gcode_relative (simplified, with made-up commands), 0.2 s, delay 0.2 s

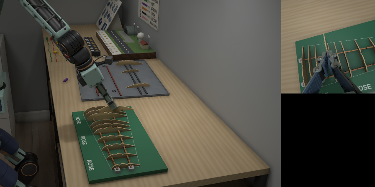R 495 -315 957, 49 1 -87, 0 -100 0, 2. Base. Camera 250 -1455 1537, 27 87 -42, 96 -28 3

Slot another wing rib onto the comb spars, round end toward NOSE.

G91 G1 X-8.9 Y-26.3 Z-13.5 A0.0 B0.0 C0.0 S0.0
